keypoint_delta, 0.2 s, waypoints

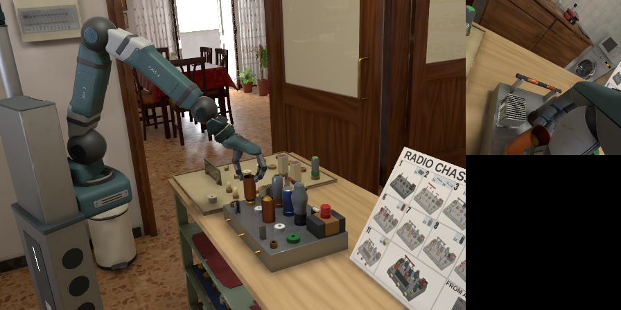R 12 465 1176, 0 100 1, 98 0 -20, 28, tips 16 23 124, 21 66 126, 4 67 125. Base. Camera 1422, -3 32 95, 100 8 0

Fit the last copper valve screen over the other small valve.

R499504501516500495488500501t501512498i500492498m500497499 B500500500
